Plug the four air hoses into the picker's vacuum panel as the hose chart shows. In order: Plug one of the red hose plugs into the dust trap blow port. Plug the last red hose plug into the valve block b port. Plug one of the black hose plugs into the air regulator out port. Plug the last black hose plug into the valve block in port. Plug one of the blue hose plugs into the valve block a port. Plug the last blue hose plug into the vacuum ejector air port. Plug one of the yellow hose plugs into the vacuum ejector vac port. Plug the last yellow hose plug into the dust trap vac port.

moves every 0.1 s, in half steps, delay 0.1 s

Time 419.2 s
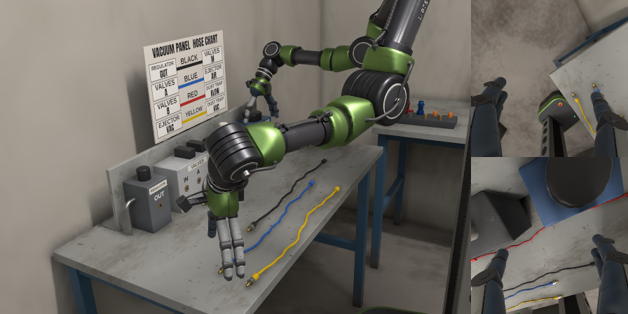C521 R518620656496600500577503564126t500425646i512574647m488574647e606558619 L488620436494600498468500595126t500575645i512426647m488426647e568557469

R503498501 L503498501
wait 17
R504500500t500501500i500499500m500499500 L504498503
R513504502503494501500t500509500i500491500m500491500 L507502510496508502500
R521508505505484502500t500512500i500488500m500488500 L512506518495516503500
R536514508508474502500t500511500i500489500m500489500 L521512534491528505500
R547518511512464501500t500510499i500490499m500490499 L527514547490536507500
R554522512514460501500t500511500i500489500m500489500 L532516555489544508500
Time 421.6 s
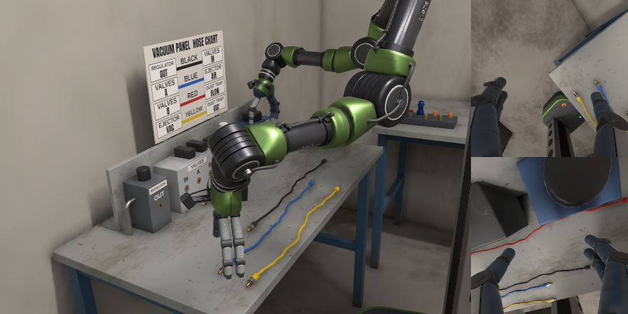C521 R522622657495600504568501573104t500439646i512560647m488560647e609560619 L490622440491600495481503598126t500575645i512426647m488426647e571559473

R556524511514456501500t500511500i500489500m500489500 L535516561489546508500
R556524511514456501500t500512500i500488500m500488500 L538516562489548508500
R555524509514456501500t500511498i500489497m500489497 L539516563490548507500
R552522508514456501500t500511493i500489492m500489492 L540514565490548507500
R552524508512456501500t500512487i500488486m500488486 L541514569490546507500
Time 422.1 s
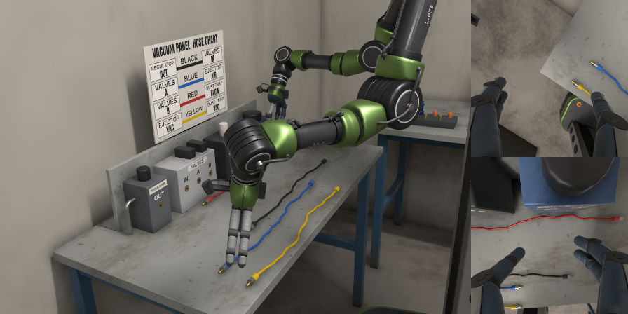C521 R534628659491599513540492591065t500458642i512540642m488540642e615562616 L498625454482598491517512598126t500575645i512426647m488426647e580564481

R549522507512454501500t500512486i500488487m500488487 L542512570490546507500
R549522507512454501500t500511490i500490491m500490491 L543512572490546507500
R549524507514456501500t500506498i500496499m500496499 L543512572490548507500
R547522507514456501500t500501498i500499499m500499499 L545512571490548507500
R546524505514456501500t500502499i500498499m500498499 L545512571490548507500
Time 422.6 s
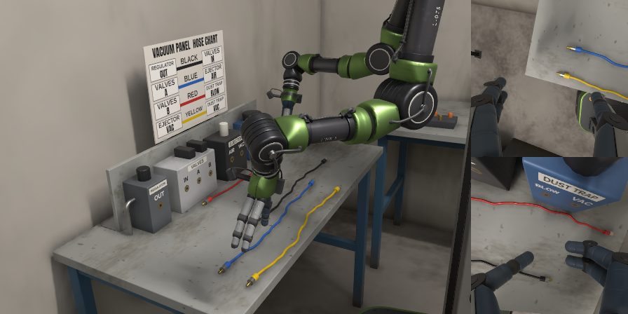C521 R544633661485597518509483598043t500469631i512529632m488529632e620564614 L506628469474596492547520586126t500575645i512426647m488426647e592566489

R544522506514456501500i500498498m500498498 L545512571492548507500
R542522507514456501500 L543512568490546507500
R540522508514456501500 L542512566491546509500
R538520507514456501500 L539510563491546509500
R538520507514456501500 L538510562491548509500
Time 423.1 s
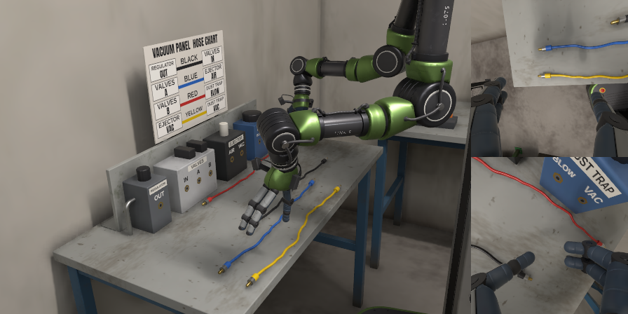C521 R552637662477595522478473594040t500471630i512528630m488528630e624565611 L514631483466594495571529564126t500575645i512426647m488426647e604567494

R537518505514456501500 L535510556490548510500
R535518506514456501500 L536510554490548510500
R532518505514456501500 L534510550490546510500
R531516506514456501500 L533510548489546508500
R530516504514456501500 L531510545489546508500
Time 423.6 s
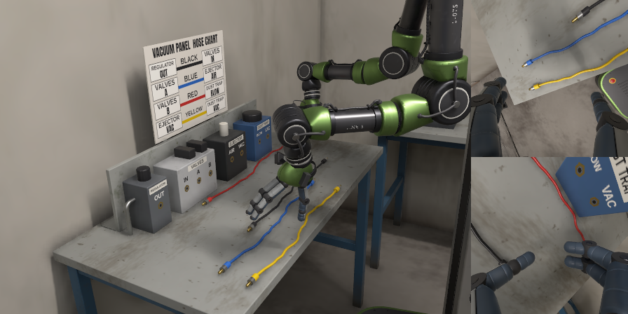C521 R557641664469593522453465581040t500471630i512528630m488528630e628566608 L520633493459591500585538538126t500575645i512426647m488426647e614566494

R529514503515456503500 L532510542489546508500
R527514504515456503500 L531508540490548510500
R527512504515456503500 L530508538489548508500
R527512504516456500500 L529508537490548507500
R526510502516456500500 L531508536490546507500
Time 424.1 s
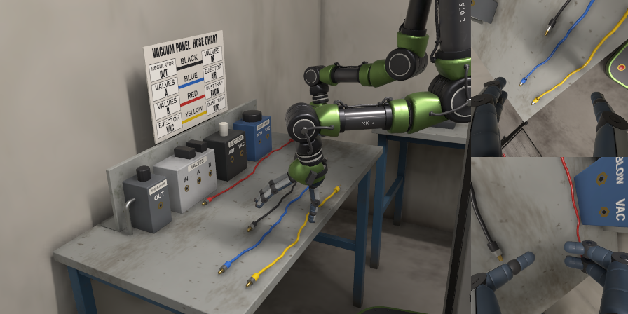C521 R562644665461590521432456559040t500471630i512528630m488528630e632567604 L526634502455589507589545504126t500575645i512426647m488426647e621565492

R525510500514456501500 L531508533490546507500
R525508500514456501500 L530508530490546507500
R521506500512462501500 L525506525492540506500
R518504499511470499500 L521504518493532504500
R511502499 L515502510495520503500
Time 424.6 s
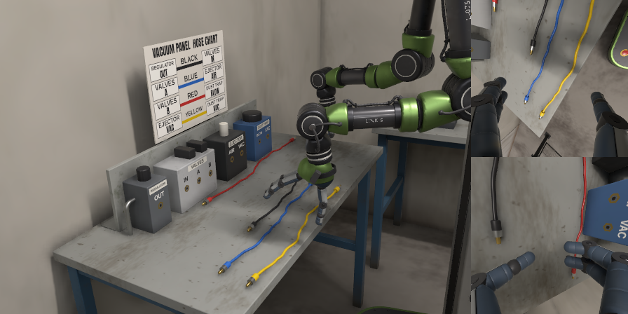C521 R567646665455588516418452531040t500471630i512528630m488528630e636567601 L532636508454588516583548473126t500575645i512426647m488426647e626564489

L507500505
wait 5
R504498498
L504498498
hold
hold
hold
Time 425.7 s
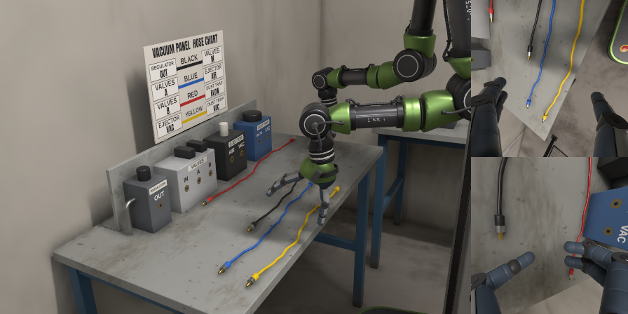C521 R568646665455588516417452529040t500471630i512528630m488528630e636567600 L533636509454588516582548471126t500575645i512426647m488426647e627564489

hold
B506498496
B517495489
B530492481
B540489474
L490504506 B548486469
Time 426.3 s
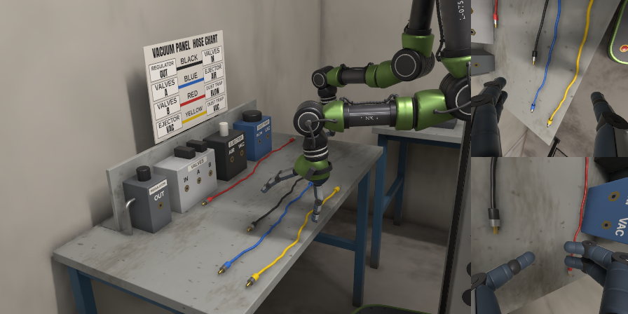C521 R566645672455587518419451532040t500471630i512528630m488528630e630567607 L525636517455587519581549468126t500575645i512426647m488426647e615564496

B553484466
B555483464
B554484465
B549485468
B542487472
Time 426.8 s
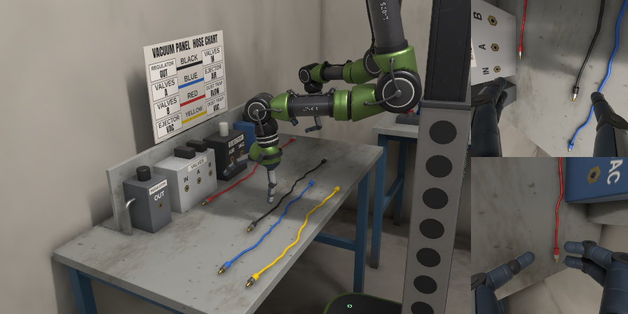C521 R559646702458588524424452543040t500471630i512528630m488528630e616567626 L497636554458588524576548456126t500575645i512426647m488426647e587564518

B533490478
B522494486
B510498494
hold
hold
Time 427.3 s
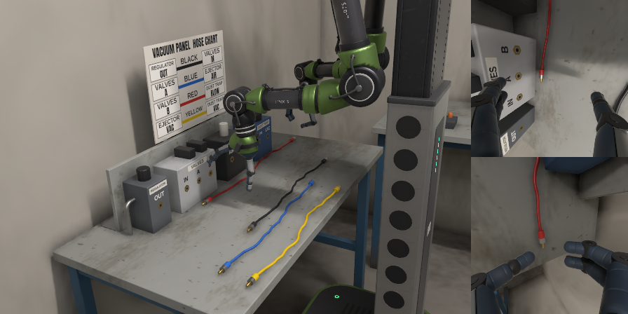C521 R558646712459588526426452547040t500471630i512528630m488528630e611567632 L489636567459588526574548453126t500575645i512426647m488426647e578564526

hold
hold
hold
hold
hold
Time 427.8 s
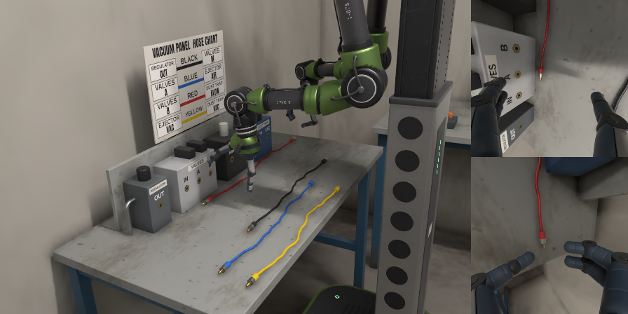C521 R558646711459588526426452547040t500471630i512528630m488528630e611567633 L490636566459588526574548453126t500575645i512426647m488426647e577564526

hold
hold
hold
hold
hold
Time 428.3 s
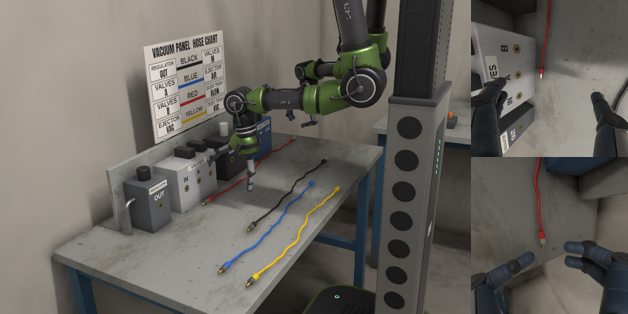C521 R558646711459588526426452547040t500471630i512528630m488528630e611567633 L490636566459587526574548453126t500575645i512426647m488426647e577564526

hold
R502508499e500510500 L502508499e500510500
R502524499e500526500 L502524499e500524500
R503542497e500542500 L503542497e500542500
R502552499e500552500 L502554499e500552500
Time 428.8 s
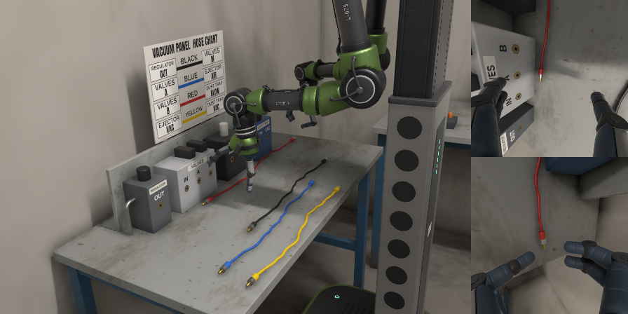C521 R558649711459588526426452547040t500471630i512528630m488528630e611570633 L490640566459588526574548453126t500575645i512426647m488426647e577567526

R502552499e500556500 L502554499e500556500
R502542499e500548500 L502542499e500546500
R502524499 L502524499
hold
hold
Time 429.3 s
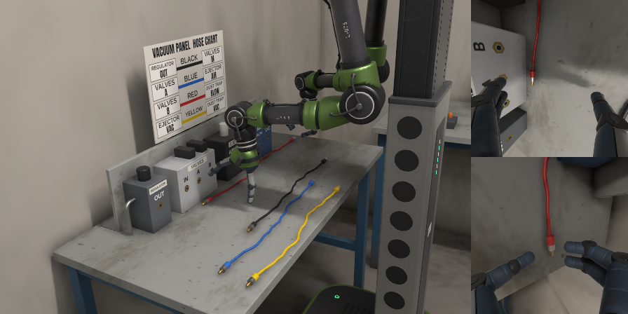C521 R558657711459588526426452547040t500471630i512528630m488528630e611578633 L490647566459588526574548453126t500575645i512426647m488426647e577575526

hold
hold
Rt500501500 L500500500
R500500500497500497500t500505500i500495500m500495500 L494506502498500494500
R497502500496500493500 L485514508491500487500
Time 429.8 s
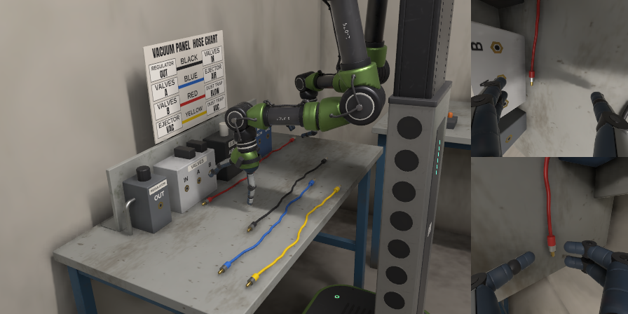C521 R558657711460588526426452547038t500472630i512527630m488527630e611578633 L489648567460588526574548453126t500575645i512426647m488426647e577575526

R493506501491500487500t500502500i500498500m500498500 L475526514485500476500
R490508504489500481500t500503499i500498500m500498500 L466536522481500469500
R488510505485500476500t500501500i500500501m500500501 L463540524480498465500
R487512506485500473500t500504498i500497499m500497499 L464538523480498465500
R487512503483500472500t500500501i500499500m500499500 L473532515482498470500
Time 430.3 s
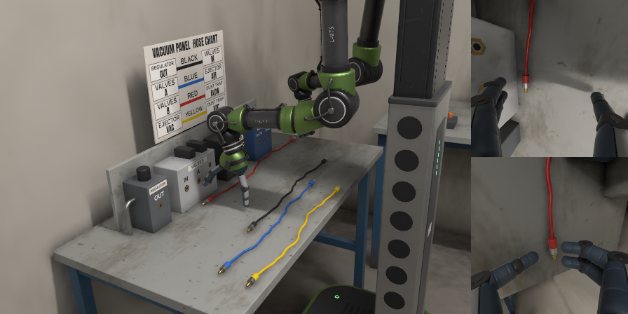C521 R557659712472594518420466550030t500477629i512523631m488523631e605577641 L484655570478597514582526449126t500575645i512426647m488426647e557578535

R487512503483500472500t500499500 L485524508486500478500
R489510502481500472500t500499501 L496516501490500485500
R490512504481500472500 L500512500492500488500
R490512504482500473500 L500512500494500490500
R490514504485500476500 L500514500495500491500
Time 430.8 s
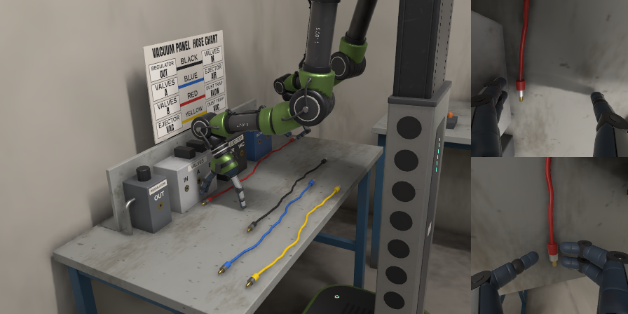C521 R554662712491599505416489553029t500477630i512523630m488523630e594573655 L482659571491599506584511448126t500575645i512426647m488426647e547578540

R490520504489500481500 L498514501495500491500
R494526502t500504500i500496500m500496500 L500514500495500491500t500496500i500504500m500504500
R499526498t500505500i500495500m500495500 L502512499495500491500t500488500i500512500m500512500
R503522497499500498500t500505500i500495500m500495500 L502510499495500491500t500488500i500512500m500512500
Rt500505500i500495500m500495500 L502508499t500489500i500511500m500511500
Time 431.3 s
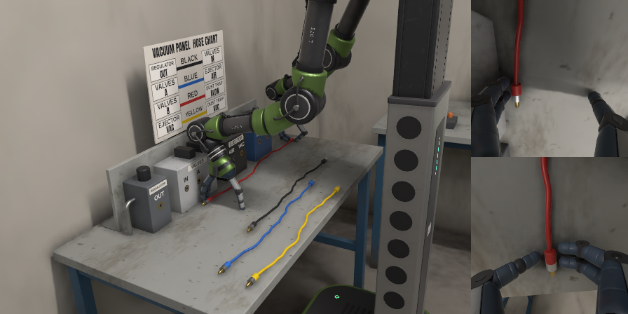C521 R553667713500600500416500554021t500481629i512519630m488519630e586568663 L482662571497600502585504447112t500565646i512436647m488436647e542577542

R502510499t500504500i500495500m500495500 Lt500489500i500511500m500511500
Rt500504501i500495500m500495500 L500502500t500489500i500511500m500511500
Rt500503501i500495500m500495500 Lt500489500i500511500m500511500
R499506498t500498501i500495500m500501500 Lt500489500i500511499m500511499
Rt500500501i500499500m500499500 Lt500499500i500501500m500501500
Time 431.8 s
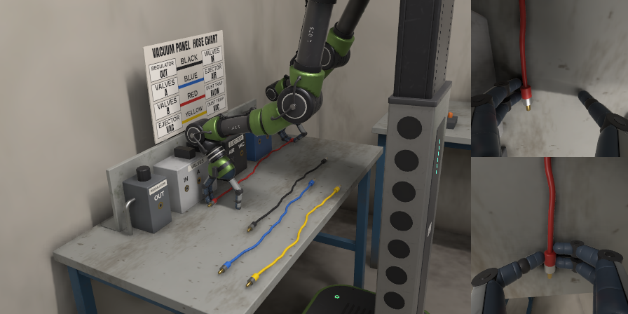C521 R553667713500600500416500553011t500485628i512513631m488514631e585567664 L482663571499600501585502447083t500552646i512451647m488451647e540577543

Rt500504499i500497498m500496498 Lt500494500i500504500m500504500
Rt500507497i500495497m500494497 Lt500488500i500508500m500508500
Rt500507497m500493497 Lt500483499i500512499m500512499
R502504499 Lt500485499i500511499m500511499
R502502499m500494498 Lt500488498i500509498m500509498
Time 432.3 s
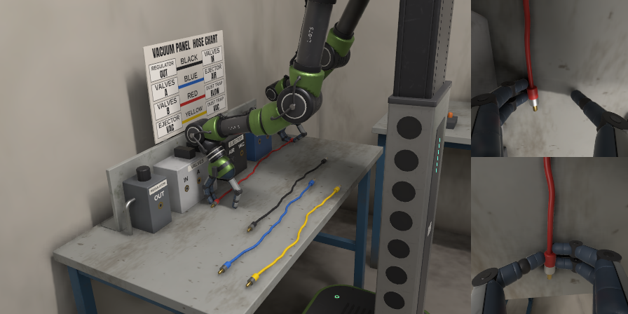C521 R553667713500600500415500553009t500486627i512512630m488513630e585567664 L482663571499600501585502447058t500537645i512462646m488462646e540577543

Lt500508499i500495499m500495499
Lt500512499
Lt500513499
hold
Lt500501500
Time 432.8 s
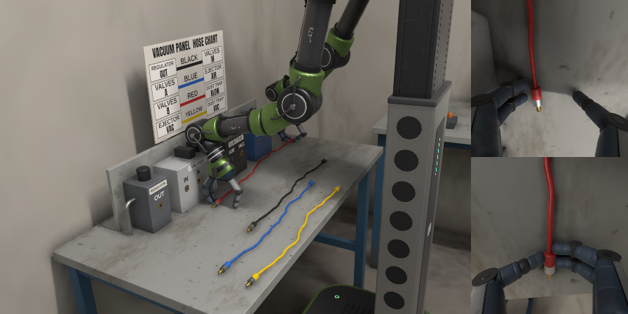C521 R553667713500600500415500553009t500486627i512512630m488513630e585567664 L482663571498600501585502447071t500546643i512458645m488458645e540577543

Lt500498501
hold
hold
Lt500499500
hold
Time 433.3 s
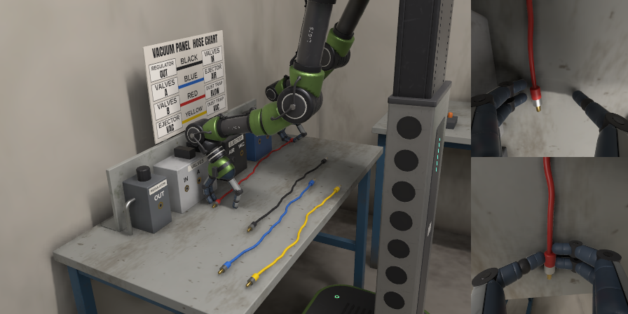C521 R553667713500600500415500553009t500486627i512512630m488513630e585567664 L482663571498600501585502447069t500544644i512458645m488458645e540577543

Lt500497496i500502496m500502496
L502502499t500496500i500503500m500503500
L502504499t500498497i500503496m500503496
L502508499t500498500i500501500m500501500
L500508500t500495499i500503499m500503499
L500510500t500491498i500506499m500506499
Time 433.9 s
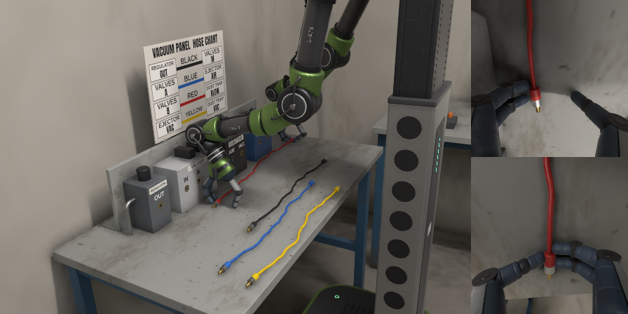C521 R553667713500600500415500553009t500487627i512512630m488513630e585567664 L482663571498600501585502447062t500541642i512461642m488461642e540577543

L500512500
L500516500t500490498i500506499m500506499
L500516500t500494499i500502499m500502499
L498518501t500493498i500503498m500503498
L500518500t500493498i500503498m500503498
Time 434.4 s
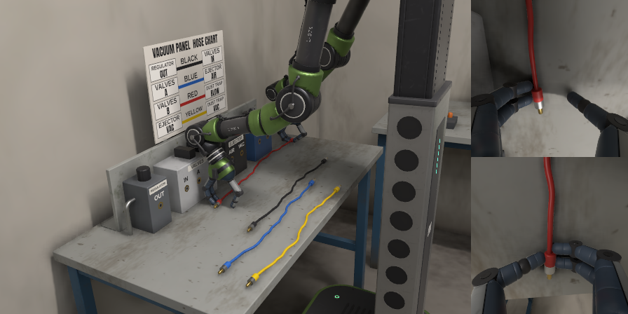C521 R553667713500600500415500553009t500487627i512512630m488513630e585567664 L482664571499600501585501447050t500534639i512467641m488467641e539577544

L500520500m500503498
L500518500501500502500t500495498i500503498m500502498
L502518499t500496498m500502498
L500518500i500503498
Lt500497498i500502498m500501498
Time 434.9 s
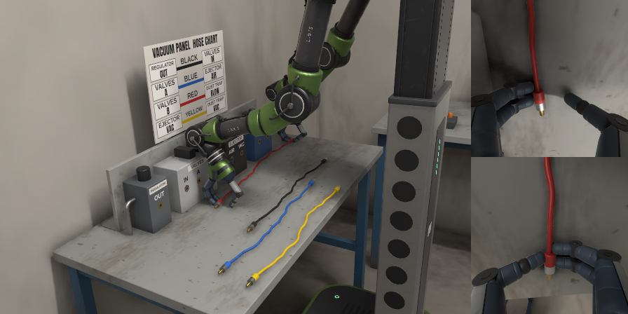C521 R553667713500600500415500553009t500487627i512512630m488513630e585567664 L482665572499600501585501447041t500529635i512470637m488471637e538577544

L502516499i500502498m500501498
hold
Lt500492493i500507493m500508493
L502512499t500493493
Lt500489494i500511494m500511494
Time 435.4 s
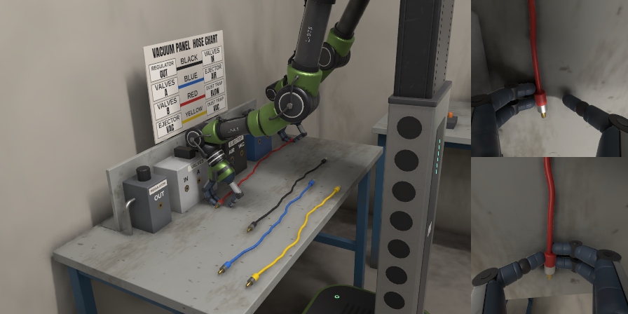C521 R553667713500600500415500553009t500487627i512512630m488513630e585567664 L482667571499600501585501447031t500524629i512475632m488475632e538577544

Lt500502502i500501500m500500501
Lt500505504i500499502m500498502
Lt500508505
Lt500507504
Lt500507504
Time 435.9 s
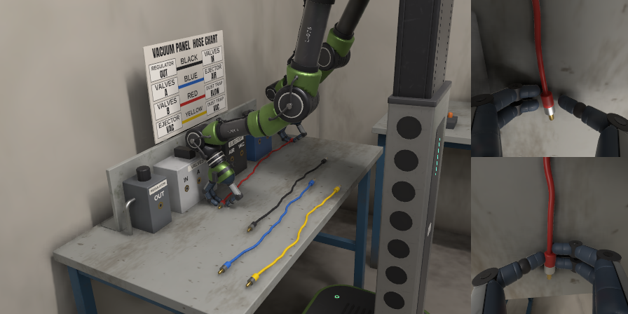C521 R553667713500600500415500553009t500487627i512512630m488513630e585567664 L482667572499600501585502447026t500521628i512478630m488478630e538577544

R502498499 L502500499
L502500499t500507504
hold
hold
hold
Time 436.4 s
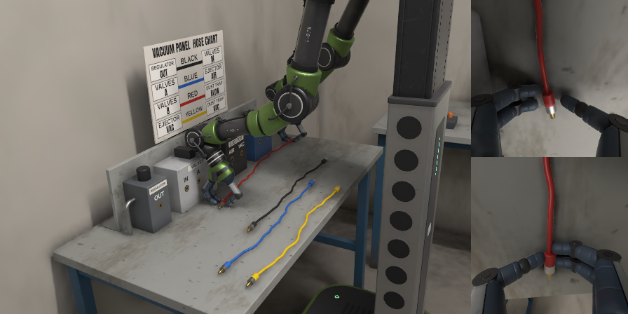C521 R553667713500600500415500553009t500486627i512512630m488513630e586568664 L481666572499600501585502447029t500524630i512478631m488478630e538577544

Rt500505498i500496498m500495498
Rt500504499i500497499m500496499
R502500499
R502504499 L503508497
R502506499i500496498m500495498 L503512497t500504502
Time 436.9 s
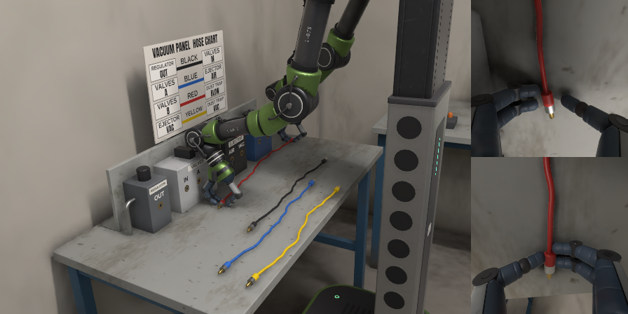C521 R553667713500600500415500553009t500487628i512512630m488513630e586567664 L481666572499600501585502447029t500524630i512478631m488478630e538577544

Rt500505498i500495498
Rt500506497i500495497m500494497
L503510497
Lt500504503
Ri500495498
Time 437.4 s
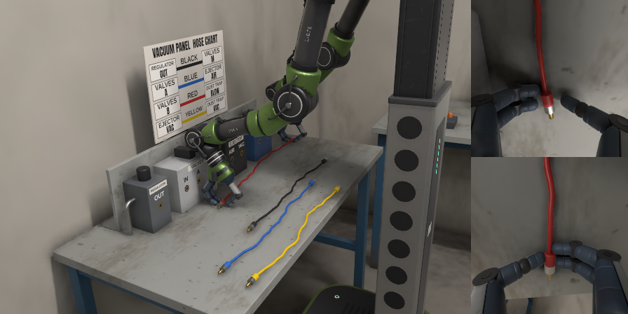C521 R553667713500600500415500553009t500487627i512512630m488513630e585567664 L481667572499600501585501447029t500524629i512478631m488478630e537576545

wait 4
R500502497
hold
hold
hold
L503510500
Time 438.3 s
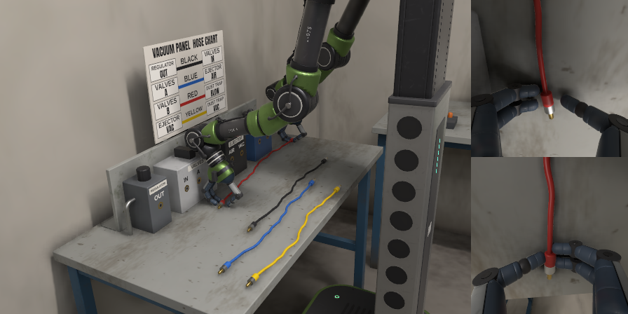C521 R553667713500600500415500553009t500487627i512512630m488513630e585567664 L481667572499600501585501447029t500524629i512478631m488478630e537576545

L503510503t500498502i500504500m500504500
L503512503t500496501i500505500m500505500
L503514503i500505500
L501514504t500496501i500505500m500505500
Lt500496501i500505500m500505500
Li500505500m500505500
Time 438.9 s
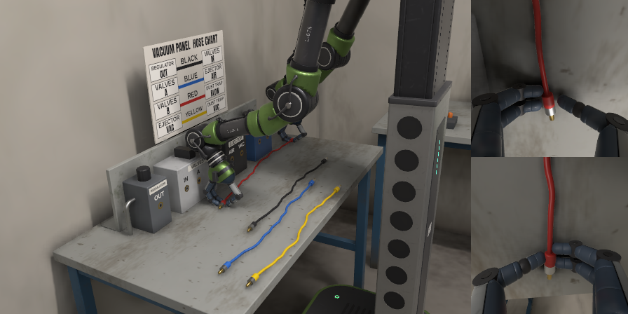C521 R553667713499600500415499553009t500487627i512512630m488513630e585567664 L482667572499600500585501447015t500517628i512485630m488485630e537576545

Lt500497502i500505500m500505500
Lt500500502i500505500m500505500
Lt500503502i500499500m500505500
Lt500500501i500501499m500501499
Lt500497499i500503498m500503498
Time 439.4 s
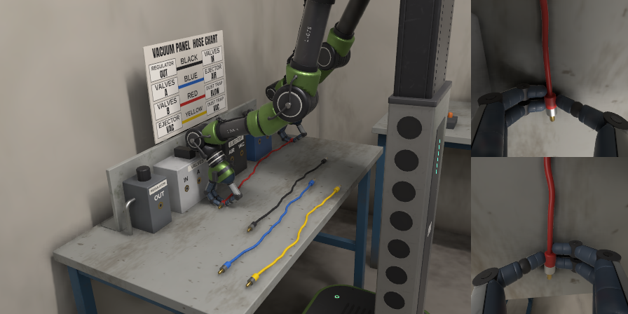C521 R553667713500600500416500553009t500487627i512512630m488513630e585567664 L481667573499600501585501447011t500517627i512487630m488489630e537576545

Lt500493498i500506498m500504498
L502508499t500493498i500506498m500505498
hold
L502506499
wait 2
R503486492503496503500 L506488498503504503500
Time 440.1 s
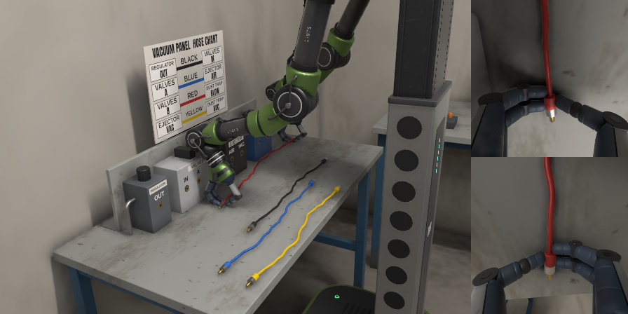C521 R553667713500600500416500553009t500487627i512512630m488513630e585567664 L482667573499600501585502447009t500515627i512488630m488489630e538576545

R508470482505492509500 L509474498507508508500
R515458463510484518500 L510462499512518516500
R523456448514476528500t500505498 L513458499517524525500t500497499i500504498m500504498
R527460437516470534500t500506497 L514460501521530530500t500496499
R529462432517468535500 L514462501522532531500
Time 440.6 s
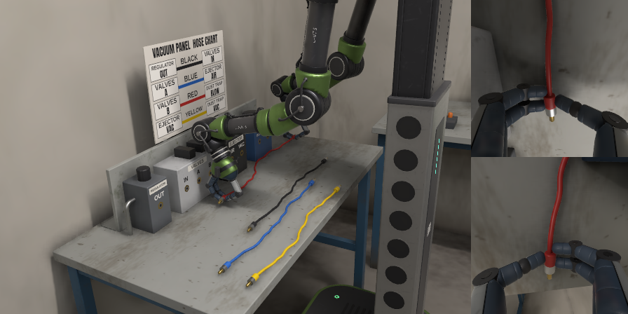C521 R556661706486599506411485543009t500487628i512512630m488513630e600576646 L483661573488599510577516438009t500515628i512488630m488489630e550578539

R524464434518466532500 L511466504522536528500
R517466435516464531500 L510468505518538527500
R504470438513458521500 L509474508514542519500
R493476440509454513500t500505498i500496498m500495498 L509478511506546513500
R483482444505450503500t500504498i500497498 L509482511500550506500
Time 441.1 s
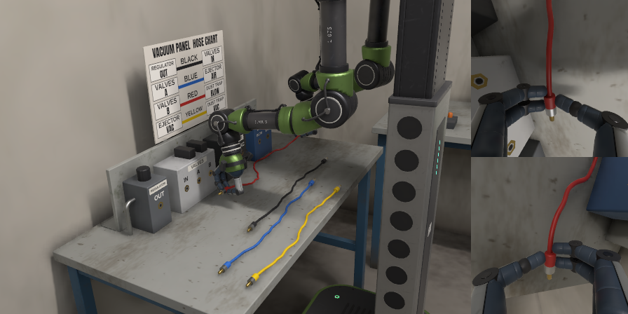C521 R557654692465593508407464512009t500487628i512512630m488513630e616578627 L485654575478593528550536421009t500515628i512488630m488489630e562578532

R477486446503450497500 L509486511496550501500
R472488447502450493500 L508488509493550498500
R471488448502450493500 L508488512493550498500
R471488448501448492500 L506488510492550499500
R471488448501448492500 L509488511492550499500
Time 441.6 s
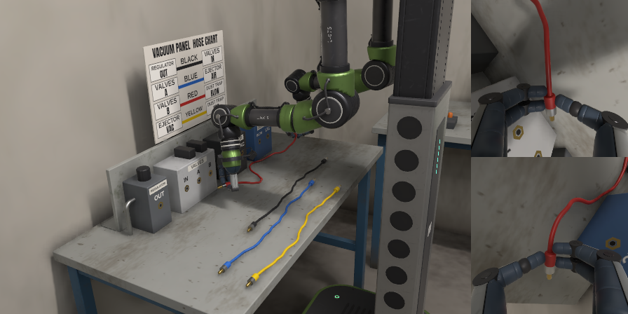C521 R552652682468595499407468481009t500487628i512512630m488513630e619578625 L486652577488595530522532408009t500515628i512488630m488489630e561578532

R470488447501448492500 L509488511493550498500
R470488447502450493500 L509490511493550498500
R470488447502450493500 L508490512493550498500
R471488448502450493500 L508488512492552499500
R469488450502450493500 L508488512493552498500
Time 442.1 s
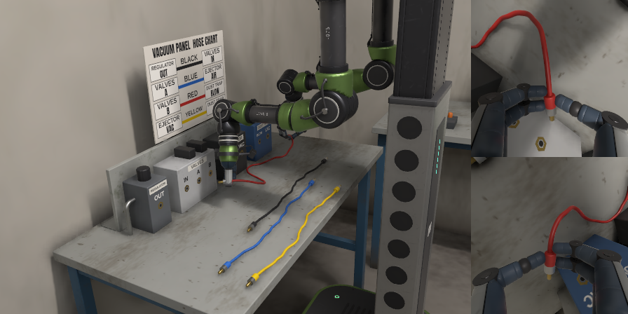C521 R545649671476597489418474448009t500487628i512512630m488513630e619578626 L488650580500596527488527404009t500515628i512488630m488489630e560578532

R467490450500450494500 L505490514493550498500
R452496449500448494500 L496496522493550498500
R440504449502450493500 L487504530492548499500
R429510456500456494500 L478510535493544498500
R433514466500466494500 L475514532494534500500
